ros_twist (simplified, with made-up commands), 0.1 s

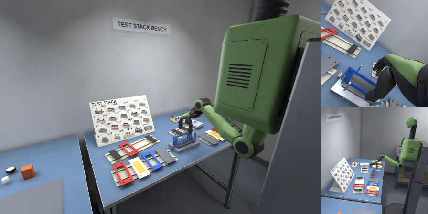R 474 -146 121, 1 1 -100, 100 2 1, 68, tips 15 5 124, 24 89 125, 6 88 125, -10 40 67. Base. Camera -156 430 559, 81 -50 -32, -52 -85 1

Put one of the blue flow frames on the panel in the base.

twist: {linear: {x: 0.000, y: 0.000, z: 0.000}, angular: {x: 0.00, y: 0.00, z: 0.00}}
gripper: {position: 0.068}
thumb: {thumb_x: 0.000, thumb_y: 0.000, thumb_z: 0.000}
index: {index_x: 0.000, index_y: 0.000, index_z: 0.000}
middle: {middle_x: 0.000, middle_y: 0.000, middle_z: 0.000}
ring: {ring_x: 0.000, ring_y: 0.000, ring_z: 0.000}
cmd_vel: {linear: {x: 0.000, y: 0.000}, angular: {z: 0.00}}
